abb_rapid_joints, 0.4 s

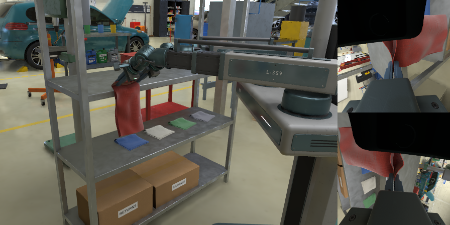R joints -1 11 11 -44 -56 -29, 607 -297 986, 57 -57 -59, 42 -42 80, 2. L joints -27 77 83 24 -40 -120, 686 -218 986, 57 -57 -59, -41 43 -80, 3. Torso joints 638. Camera 447 947 1280, 1 -94 -34, -100 -2 3
T_ROB_R: MoveAbsJ [-1.2,10.8,10.8,-44.4,-56.3,-29.3], vmax, fine, tool0;
T_ROB_R: g_MoveTo 2.3;
T_ROB_L: MoveAbsJ [-26.6,77.2,83.0,23.6,-40.3,-120.2], vmax, fine, tool0;
T_ROB_L: g_MoveTo 2.8;
Set_torso [638.3];

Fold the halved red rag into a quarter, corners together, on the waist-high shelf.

T_ROB_R: MoveAbsJ [2.1,23.6,23.6,-66.6,-45.6,-16.8], vmax, fine, tool0;
T_ROB_R: g_MoveTo 0.0;
T_ROB_L: MoveAbsJ [-27.7,94.3,99.8,46.3,-24.0,-139.0], vmax, fine, tool0;
T_ROB_L: g_MoveTo 0.0;
